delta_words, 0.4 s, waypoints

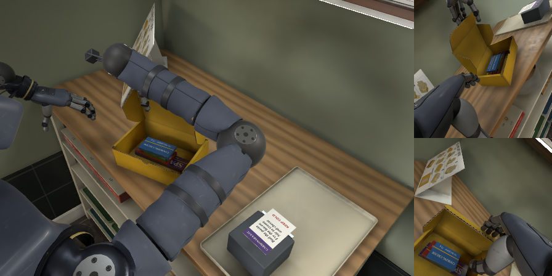R -130 510 750, 7 99 14, 42 -15 89, 64, tips 15 8 124, 21 86 125, 4 87 125, -13 86 121, -28 90 109. L -399 630 774, 17 98 5, -96 18 -23, 96, tips 15 24 116, 22 -118 116, 4 -119 118, -12 -119 114, -28 -114 95. Base. Camera 1653, 2 66 75, 100 -3 0

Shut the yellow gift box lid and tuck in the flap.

R left 2 down 1 near 4 tipnear 1 close 2t500500500i500498500m500498500r500500500l500500500 L right 0i500500500m500500501r500499500l500499498 B500500500
